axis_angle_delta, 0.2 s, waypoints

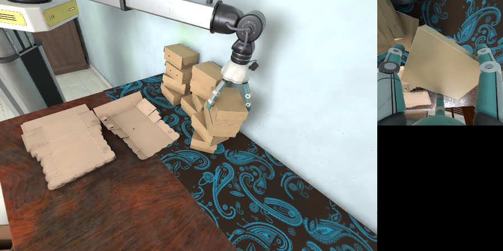R 932 -354 243, 0 0 -100, 13 -99 0, 142, tips 0 -82 147, 71 41 147, -71 41 147. Camera 781 -900 616, 4 72 -70, 99 7 12

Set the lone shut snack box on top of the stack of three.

position: 0.0 0.0 2.8; thumb: 0.0 0.1 0.0; index: 0.0 0.0 0.0; middle: 0.0 0.0 0.0
